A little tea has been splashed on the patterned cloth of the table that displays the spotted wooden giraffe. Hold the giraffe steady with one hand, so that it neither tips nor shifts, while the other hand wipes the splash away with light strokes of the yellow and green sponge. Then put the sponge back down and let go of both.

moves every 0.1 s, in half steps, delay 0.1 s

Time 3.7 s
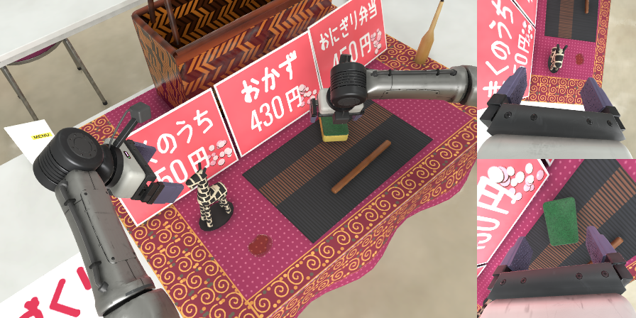C553 R541681420500591541600500499094e621638388 L450641352552577537558500418093e469624268

R510524512 L536526517500498500500
R510530515500502500500 L542534521499498498500
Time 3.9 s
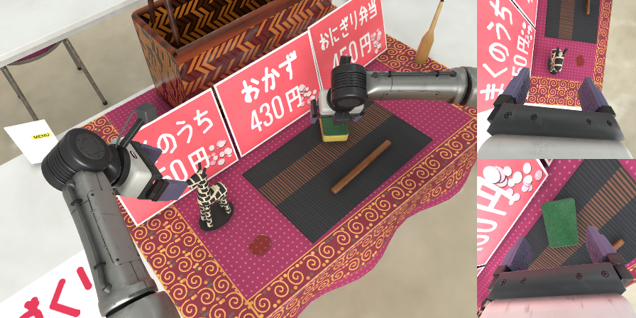C553 R542684422500591541600500499094e622639388 L455644354552577538558500419071e469627267

R509532513 L537534521
R505530512 L529536518
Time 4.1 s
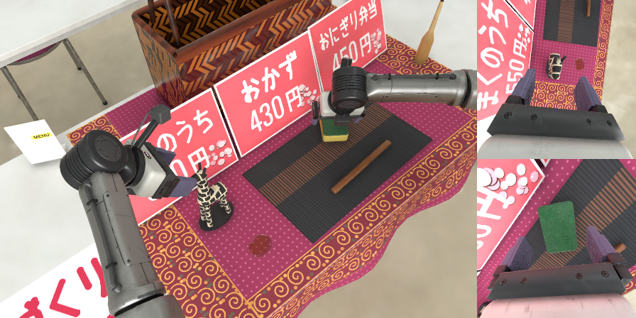C553 R543687423501591541600500498094e622641387 L458647355552577538559500419068e470630267

R502528511 L523536514
R501526513 L520536514
